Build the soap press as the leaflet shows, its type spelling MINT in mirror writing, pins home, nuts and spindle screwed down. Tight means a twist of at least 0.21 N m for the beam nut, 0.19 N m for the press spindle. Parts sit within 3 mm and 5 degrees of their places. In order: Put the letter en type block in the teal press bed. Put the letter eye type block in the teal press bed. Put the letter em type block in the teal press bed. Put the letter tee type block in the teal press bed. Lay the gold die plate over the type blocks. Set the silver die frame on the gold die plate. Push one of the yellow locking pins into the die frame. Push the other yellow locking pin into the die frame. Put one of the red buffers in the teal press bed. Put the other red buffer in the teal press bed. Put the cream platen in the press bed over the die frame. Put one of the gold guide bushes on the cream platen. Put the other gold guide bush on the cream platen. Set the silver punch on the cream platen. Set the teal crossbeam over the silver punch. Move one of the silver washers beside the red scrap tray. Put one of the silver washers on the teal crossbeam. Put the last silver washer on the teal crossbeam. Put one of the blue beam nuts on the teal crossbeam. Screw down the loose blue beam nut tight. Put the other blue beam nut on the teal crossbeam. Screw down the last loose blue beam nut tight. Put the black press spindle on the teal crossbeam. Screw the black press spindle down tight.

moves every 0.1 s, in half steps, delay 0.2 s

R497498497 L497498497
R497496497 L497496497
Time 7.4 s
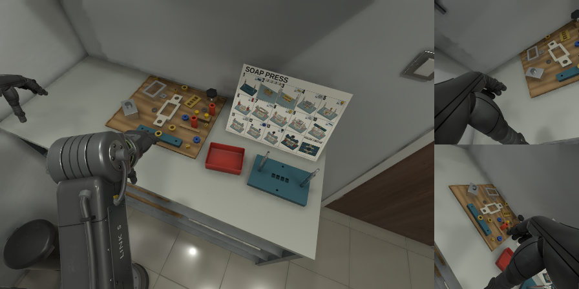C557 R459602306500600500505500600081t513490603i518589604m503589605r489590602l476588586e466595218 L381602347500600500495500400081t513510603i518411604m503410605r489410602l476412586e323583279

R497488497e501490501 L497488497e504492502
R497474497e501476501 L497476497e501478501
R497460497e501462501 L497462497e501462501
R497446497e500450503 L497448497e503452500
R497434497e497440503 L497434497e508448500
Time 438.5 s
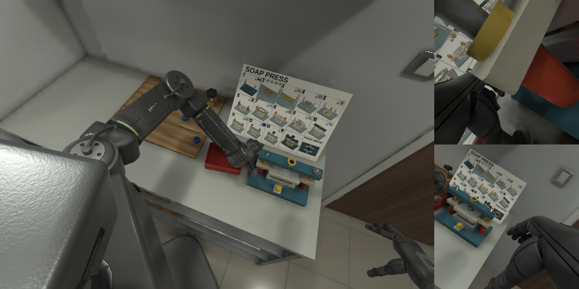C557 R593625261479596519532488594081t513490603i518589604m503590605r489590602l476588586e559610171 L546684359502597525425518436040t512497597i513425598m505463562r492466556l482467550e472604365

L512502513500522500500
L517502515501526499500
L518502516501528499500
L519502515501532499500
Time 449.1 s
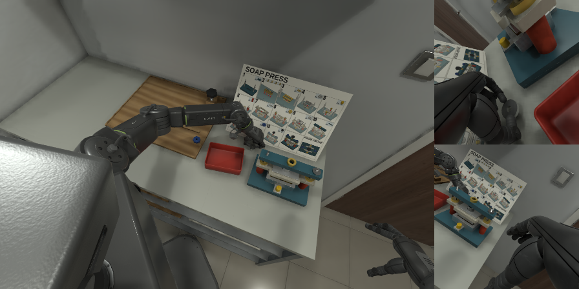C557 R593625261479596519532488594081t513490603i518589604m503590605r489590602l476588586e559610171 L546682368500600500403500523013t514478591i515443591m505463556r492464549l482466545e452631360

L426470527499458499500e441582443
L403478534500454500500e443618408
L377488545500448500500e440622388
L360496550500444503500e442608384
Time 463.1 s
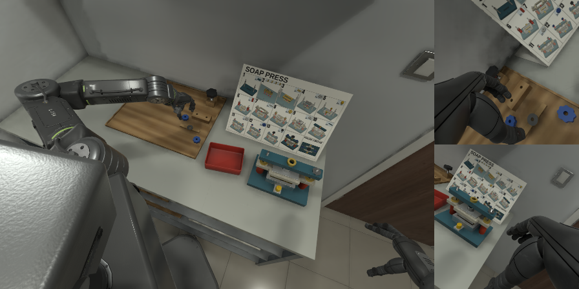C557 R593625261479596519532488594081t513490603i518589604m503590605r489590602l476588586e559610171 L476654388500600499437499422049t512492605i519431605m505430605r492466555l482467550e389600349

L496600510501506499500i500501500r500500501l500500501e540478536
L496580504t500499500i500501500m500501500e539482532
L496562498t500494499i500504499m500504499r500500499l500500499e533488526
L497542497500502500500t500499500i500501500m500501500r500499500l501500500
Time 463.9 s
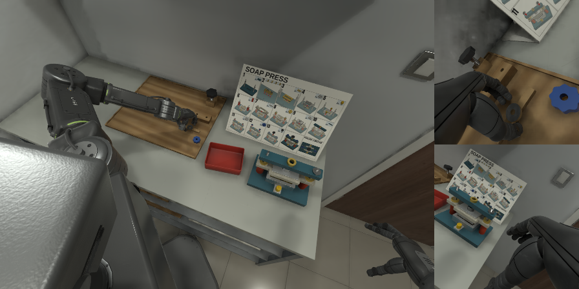C557 R593625261479596519532488594081t513490603i518589604m503590605r489590602l476588586e559610171 L477681393500600500435500424039t513486604i519435605m505434605r492466555l482467550e399596358

hold
L501502499
L501504499t500497500i500503500m500503500
L501504499t500491500i500508500m500508500
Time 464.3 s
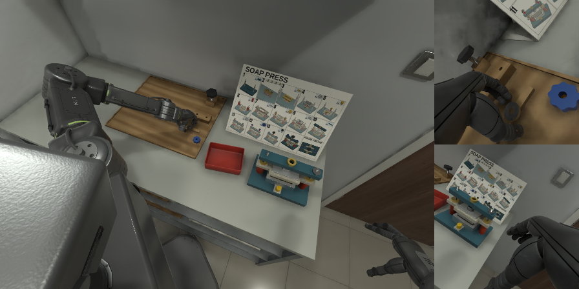C557 R593625261479596519532488594081t513490603i518589604m503590605r489590602l476588586e559610171 L476681393500600500435500424041t512487604i519434605m505434605r492466556l482467550e400596359

Lt500488500i500512500m500512500
Lt500489500i500511500m500511500
Lt500497499i500502499m500502499r500500499l500500499
Lt501493498i500502499m500502498r500500498l500500498
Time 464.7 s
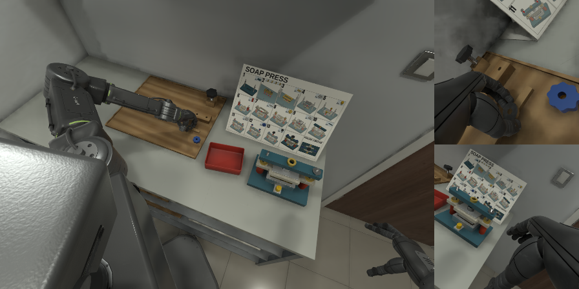C557 R593625261479596519532488594081t513490603i518589604m503590605r489590602l476588586e559610171 L477682393500600500435500424024t512479605i520443606m505443606r492466556l482467550e401596359

Lt501488496i499504498m500503497r500500497l501500498
Lt501489497l501500498
Lt501489497i499506498m500506498r500500498l501499498
Lr500500498
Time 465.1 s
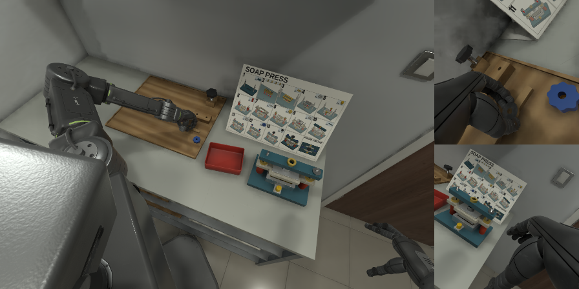C557 R593625261479596519532488594081t513490603i518589604m503590605r489590602l476588586e559610171 L477682393500600500435500424022t513477604i520443605m505443605r492466553l482467548e401596359

Lr500500498l500500498
Lm500506499r500500498l500500498
hold
Lr500500498l500500498
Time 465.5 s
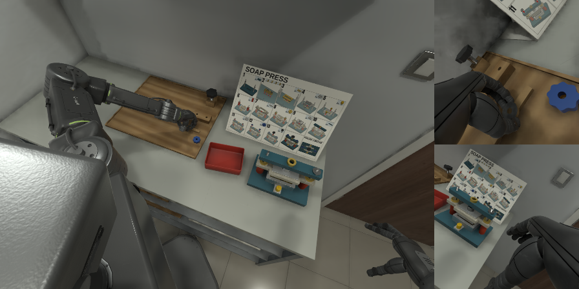C557 R593625261479596519532488594081t513490603i518589604m503590605r489590602l476588586e559610171 L477682393500600500435500424021t513477604i520444605m505443605r492466551l482467546e401596359

hold
hold
L502488496r500499499l500499499
L506476492
L525460477
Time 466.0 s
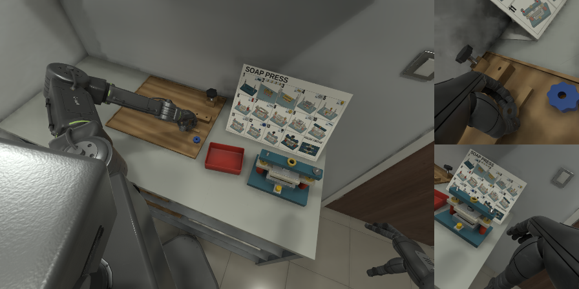C557 R593625261479596519532488594081t513490603i518589604m503590605r489590602l476588586e559610171 L477682393500600500435500424021t513478604i520444605m505444605r492467549l482467544e401596359

L546450456
L571440438t500489498r500499499l500499499
L589432426
L600428419500502500500
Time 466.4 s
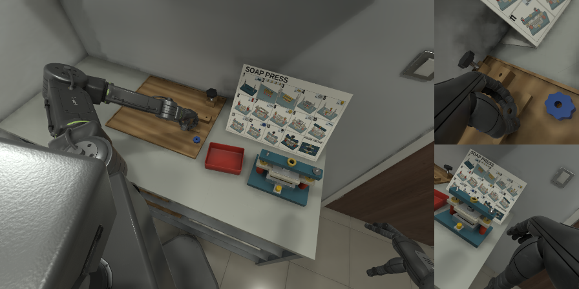C557 R593625261479596519532488594081t513490603i518589604m503590605r489590602l476588586e559610171 L480677390500600500435500424021t513478604i520444605m505444605r492466548l482466543e400596359

L604428415
L603430411500506500500
L604430409500508500500
L607430412500512500500
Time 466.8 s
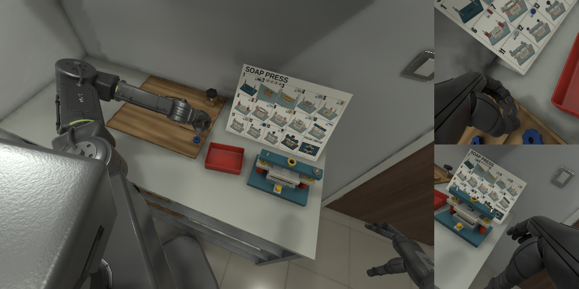C557 R593625261479596519532488594081t513490603i518589604m503590605r489590602l476588586e559610171 L494667378500600500434500425021t512478605i520444605m505444605r492465547l482465542e408595364

L608430416500516500500
L611432416500520500500e624468526
L612436418499520499500e628462519
L615438418499520499500
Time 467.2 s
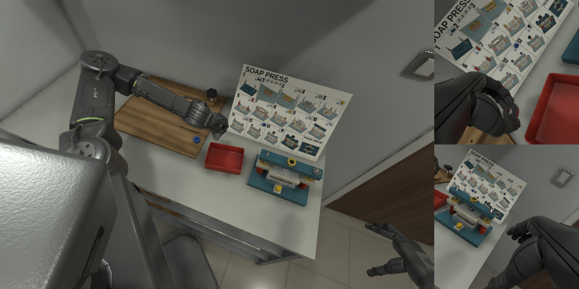C557 R593625261479596519532488594081t513490603i518589604m503590605r489590602l476588586e559610171 L511656365500600501431500428021t512478605i520444605m505444605r492465547l482465542e424592370

L617440419499520499500
L615446421500520500500
L614450422500520500500
L601462429500518500500e614470477
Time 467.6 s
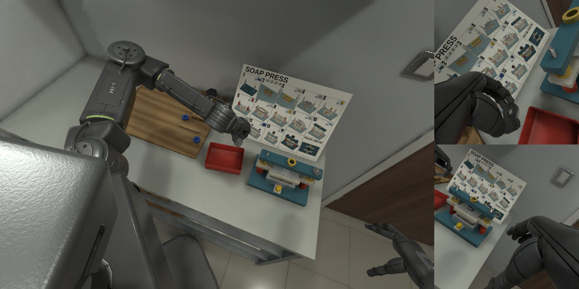C557 R593625261479596519532488594081t513490603i518589604m503590605r489590602l476588586e559610171 L529647352500600500423500436021t512478605i520444605m505444605r492465547l482465542e444587372

L585474441499514499500
L560494459500510497500
L536508477500506497500
L517514489
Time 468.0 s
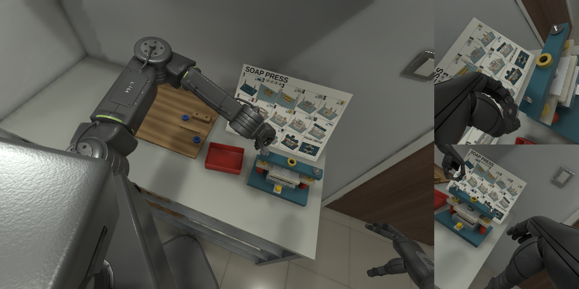C557 R593625261479596519532488594081t513490603i518589604m503590605r489590602l476588586e559610171 L545641341499600500417499444021t512478605i520444605m505444605r492465547l482465542e463582369

hold
hold
L497500500
hold
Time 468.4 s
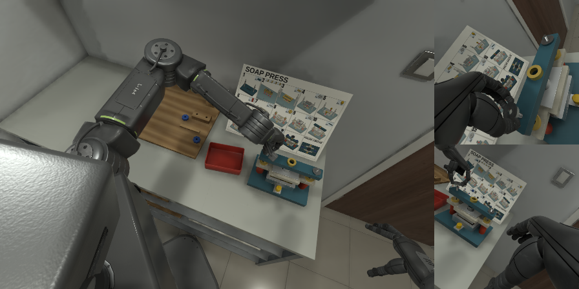C557 R593625261479596519532488594081t513490603i518589604m503590605r489590602l476588586e559610171 L550642338500600500416500446021t512478605i520444605m505444605r492465547l482465542e468582367

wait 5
L497500500
L499502501
L499506501t501488497i499505500r499499499
L500506500
L499506499
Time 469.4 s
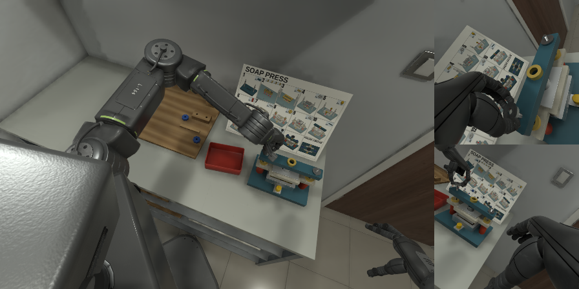C557 R593625261479596519532488594081t513490603i518589604m503590605r489590602l476588586e559610171 L550642338500600500416500446021t512478605i520444605m505444605r492465547l482465542e468583367

L499504499
hold
L497502500
L499502501
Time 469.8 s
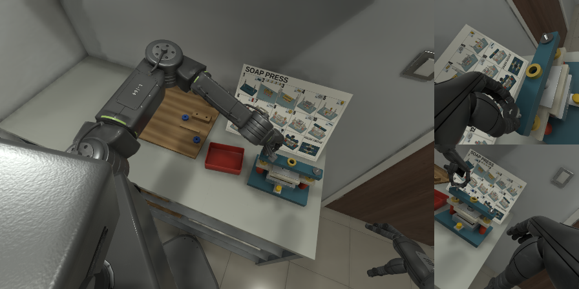C557 R593625261479596519532488594081t513490603i518589604m503590605r489590602l476588586e559610171 L551643338500600500416500446021t512478604i520444606m505444605r491464547l481465542e468583367

L499504501
L499504501
L497504500
L499504499
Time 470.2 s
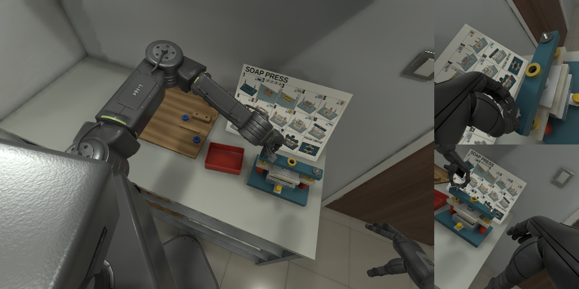C557 R593625261479596519532488594081t513490603i518589604m503590605r489590602l476588586e559610171 L551644338500600500416500446021t512478604i520444606m505444605r491464547l481465542e468583367

L499506499
L499506499
L497510500
L497510500
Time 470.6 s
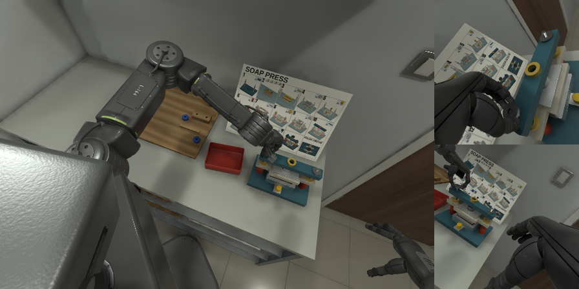C557 R593625261479596519532488594081t513490603i518589604m503590605r489590602l476588586e559610171 L551645338500600500416500446021t512478604i520444606m505444605r491464547l481465542e469584367

L497512500
L497512500
L496510498
L496508498
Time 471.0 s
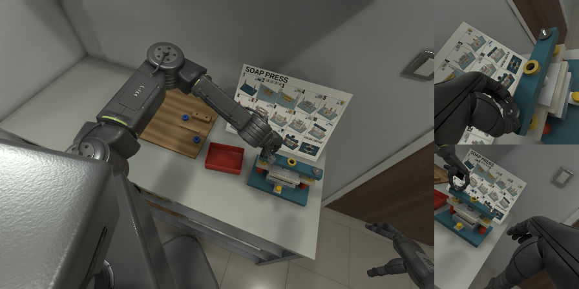C557 R593625261479596519532488594081t513490603i518589604m503590605r489590602l476588586e559610171 L551647338500600500416500446021t512478604i520444606m505444605r491464547l481465542e469585367

L497498500
hold
hold
hold
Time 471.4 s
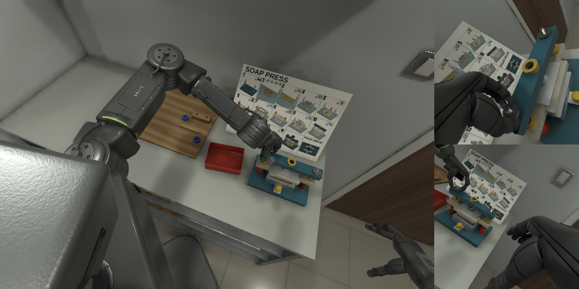C557 R593625261479596519532488594081t513490603i518589604m503590605r489590602l476588586e559610171 L551647338500600500416500446021t513477604i520444606m505443605r491464547l481465542e469585367

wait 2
Lt501493498i500504499m500504498
Lt500498500i500501500m500501500
Lt500501500i500499500m500499500
Lt500501500i500498500m500498500
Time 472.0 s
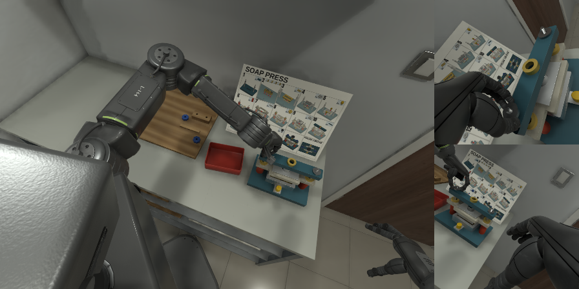C557 R593625261479596519532488594081t513490603i518589604m503590605r489590602l476588586e559610171 L551647339500600500416500446022t513478604i520444606m505443605r491464547l481465542e469585367

Lt500501500i500497500m500498500
Lt500502500i499497500m500497500
Lt500506500i499493500m500494500r500500501l500500501
Lt500505500i500495500m500496500r500502505l501502504
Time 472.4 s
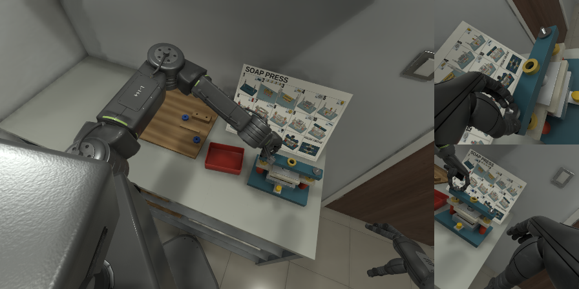C557 R593625261479596519532488594081t513490603i518589604m503590605r489590602l476588586e559610171 L551647339500600500416500446026t513480605i520441606m506441605r491464547l481465542e469585367

Lr500501504l500501503
Lr501502504l500501503
Lr500501504
Li500501500r500501504l501502503
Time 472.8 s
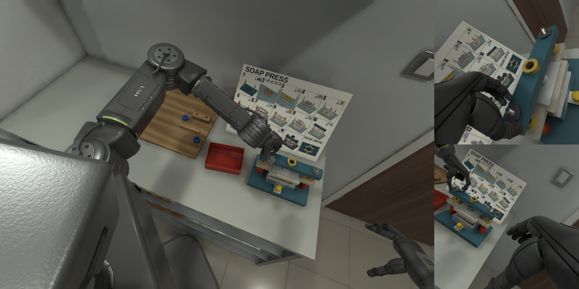C557 R593625261479596519532488594081t513490603i518589604m503590605r489590602l476588586e559610171 L551647339500600500416500446036t512485605i520436606m506437606r491465551l482466546e469585367

Li500501499r500499503
L497496497r500500501l501501502
L497492497r500500501l500500501
L497480497
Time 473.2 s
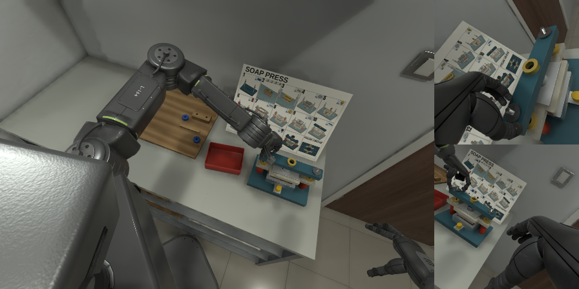C557 R593625261479596519532488594081t513490603i518589604m503590605r489590602l476588586e559610171 L551647339500600500416500446036t512485605i520437605m506437606r492466555l482468549e469585367

L499472499l500500501
L499464499
L499466499
L499474499
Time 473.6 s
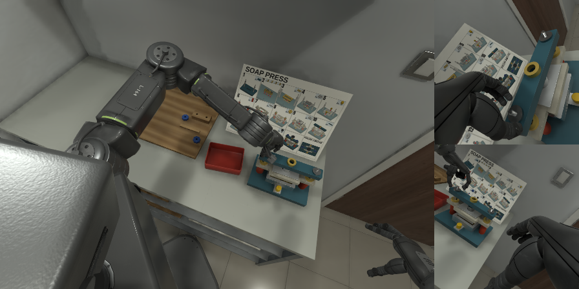C557 R593625261479596519532488594081t513490603i518589604m503590605r489590602l476588586e559610171 L551644338500600500416500446036t512485605i520437605m506437606r492467556l482468550e468584367

hold
hold
hold
L497498500
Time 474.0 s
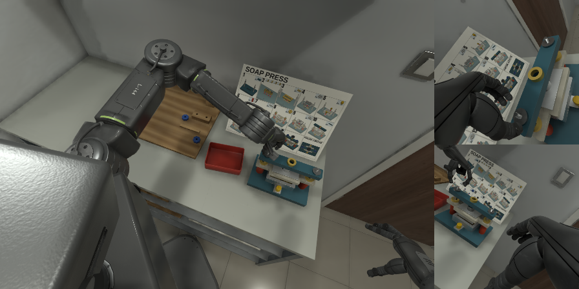C557 R593625261479596519532488594081t513490603i518589604m503590605r489590602l476588586e559610171 L551641338500600500416500446036t512485605i520437605m506437606r492467556l482468550e468583367

hold
L493498504
L478500518500496500500
L458502534500492500500
L429514556500488500500
L408526571500486500500t500503500i500496500m500496500e402514522
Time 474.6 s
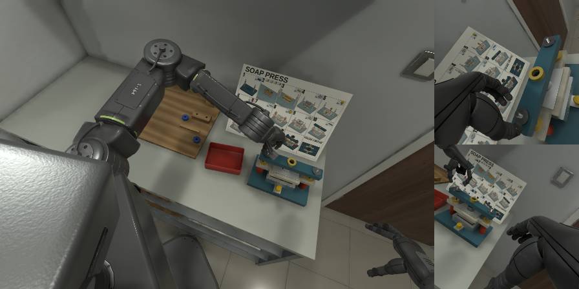C557 R593625261479596519532488594081t513490603i518589604m503590605r489590602l476588586e559610171 L550641339500600500416500446036t512485605i520437605m506437606r492467556l482468550e467583367

L395538584500484500500t500504500
L388544588500482500500t500503500
L386550586499478501500
L382554582500472503500
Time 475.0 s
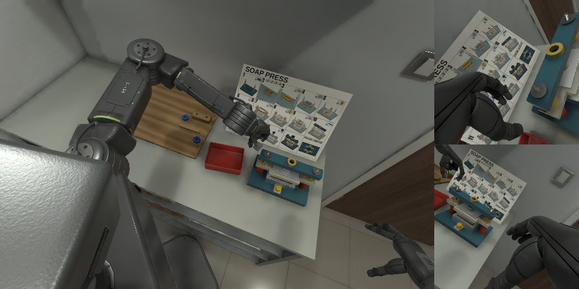C557 R593625261479596519532488594081t513490603i518589604m503590605r489590602l476588586e559610171 L539644349501600500420501440041t512487605i520434605m506434606r492467556l482468550e453585371

L379558576500466503500
L377564571501460501500
L373570561500456500500
L371574551501454501500
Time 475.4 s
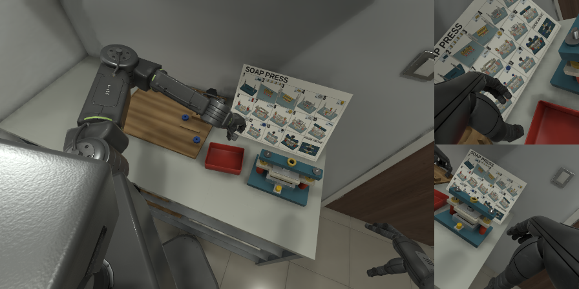C557 R593625261479596519532488594081t513490603i518589604m503590605r489590602l476588586e559611171 L521652362500600500429500430043t512488605i520433605m506433606r492467556l482468550e434590371

L370576541501456501500
L376572535501460501500
L389568528500466500500
L408558522500472500500
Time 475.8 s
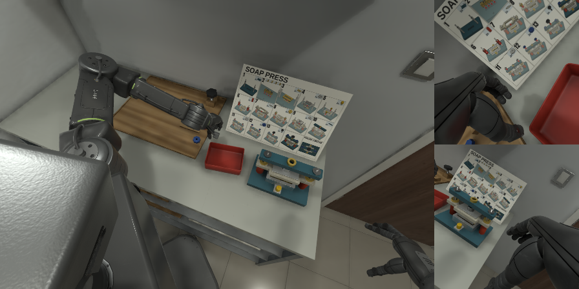C557 R593625261479596519532488594081t513490603i518589604m503590605r489590602l476588586e559611171 L502663372500600500447500415043t512488605i520433605m506433606r492467556l482468550e418594368

L432550515500478500500
L456536509501484501500
L476522504
hold
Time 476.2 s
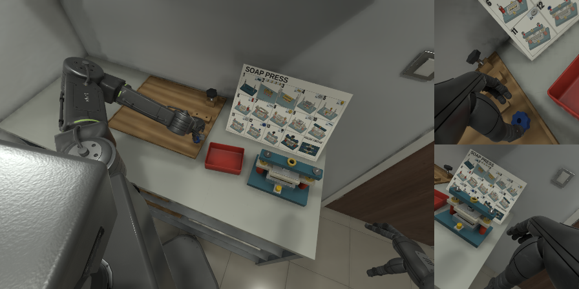C557 R593625261479596519532488594081t513490603i518589604m503590605r489590602l476588586e559611171 L486673376500600500462500407043t512488605i520433605m506433606r492467556l482468550e409595364

hold
L497500500
hold
hold
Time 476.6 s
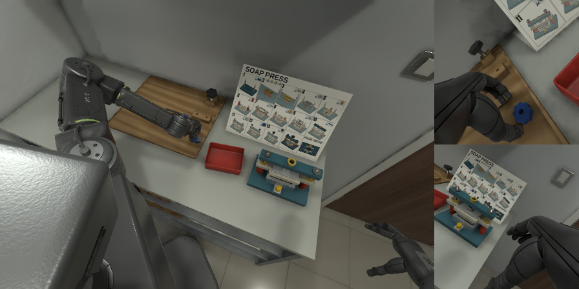C557 R593625261479596519532488594081t513490603i518589604m503590605r489590602l476588586e559611171 L483676377500600500466500406043t512488605i520433605m506433606r492467556l482468550e409595364

hold
hold
L500500497
L502500496
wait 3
L507508496
